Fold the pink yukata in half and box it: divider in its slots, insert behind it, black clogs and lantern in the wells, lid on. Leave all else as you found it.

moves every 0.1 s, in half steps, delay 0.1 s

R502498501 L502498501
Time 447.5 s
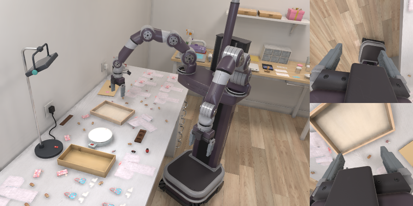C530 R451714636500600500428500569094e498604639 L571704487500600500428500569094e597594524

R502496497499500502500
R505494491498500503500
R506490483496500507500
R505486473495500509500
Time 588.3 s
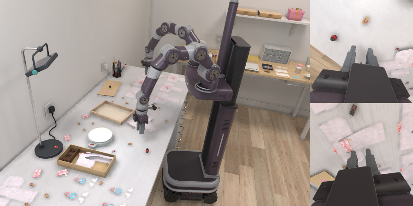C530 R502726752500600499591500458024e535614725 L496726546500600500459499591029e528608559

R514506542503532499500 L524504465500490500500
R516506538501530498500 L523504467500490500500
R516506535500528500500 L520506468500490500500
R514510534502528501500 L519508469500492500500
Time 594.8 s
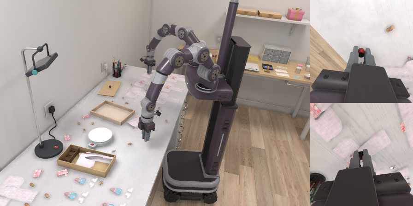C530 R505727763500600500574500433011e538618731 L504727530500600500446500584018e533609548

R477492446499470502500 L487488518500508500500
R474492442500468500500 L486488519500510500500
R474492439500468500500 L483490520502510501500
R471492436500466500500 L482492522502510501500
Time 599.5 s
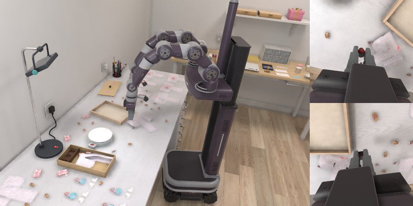C530 R478724640500600500527500596011e521614655 L479722573500600500506500600018e522609577

B505509500
B509516500
B513523500
B516529500
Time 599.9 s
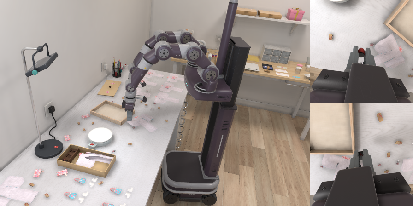C530 R476724636500600500527500596011e519614651 L477722568500600500506500600018e520609573

B520535500
B523541500
B526546500
B528550499
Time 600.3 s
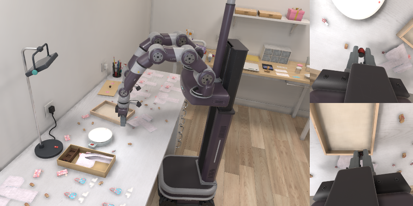C530 R467724620500600500527500596011e511614637 L468722552500600500506500600018e512609559

B530553499
B533557500
B534559500
B535562500
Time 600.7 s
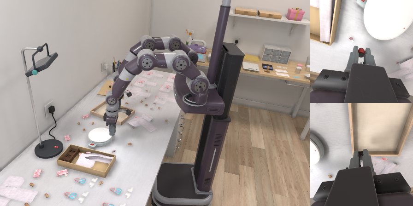C530 R454724596500600500527500596011e498614614 L455722529500600500506500600018e499609536

B535563500
B536564500
B536563500
B535562500
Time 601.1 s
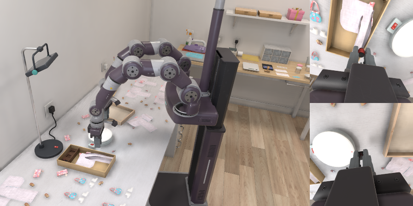C530 R439724569500600500527500596011e483614587 L440722501500600500506500600018e484609509

B534560500
B533558499
B531555499
B528551500
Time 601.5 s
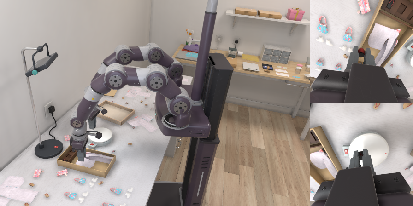C530 R424724543500600501527500596011e469614561 L425722476500600500506500600018e469609483

B526546500
B524541500
B521536500
B517531500
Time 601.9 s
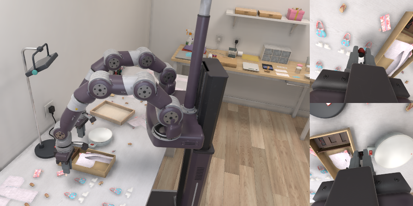C530 R413724524500600501527500596011e457614541 L414722456500600500506500600018e458609463

B513524500
B510517500
B506511500
hold
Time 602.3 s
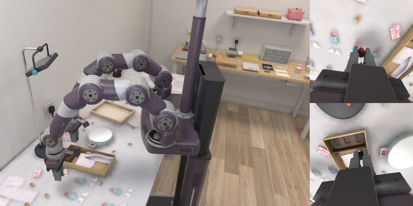C530 R408724514500600501527500596011e451613530 L409722447500600500506500600018e452609452

hold
hold
R499502502
R496506500
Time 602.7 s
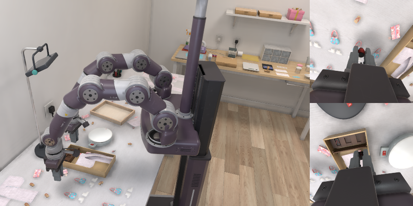C530 R408724514500600500528500596011e451614528 L409722447500600500507500600018e451609451

R494510499
R495514501
R493518503
R491520504
